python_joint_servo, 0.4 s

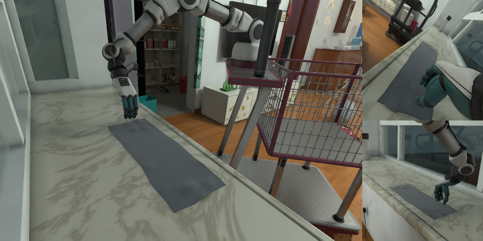R joints -39 69 2 63 -137 -58 60, 739 428 722, 0 0 -100, -67 74 0, 33, tips 15 23 124, 21 71 125, 4 73 125, -13 73 122. Camera 423 1100 1020, 15 -90 -41, -98 -18 4
arm.servo_j([-0.672, 1.204, 0.028, 1.106, -2.392, -1.013, 1.046])
arm.gripper.move(0.033)
arm.move_thumb(0.015, 0.023, 0.124)
arm.move_index(0.021, 0.071, 0.125)
arm.move_middle(0.004, 0.073, 0.125)
arm.move_ring(-0.013, 0.073, 0.122)

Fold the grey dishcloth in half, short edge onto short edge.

arm.servo_j([-0.678, 1.222, 0.025, 1.066, -2.415, -1.057, 1.032])
arm.gripper.move(0.036)
arm.move_thumb(0.015, 0.021, 0.124)
arm.move_index(0.021, 0.072, 0.126)
arm.move_middle(0.004, 0.073, 0.126)
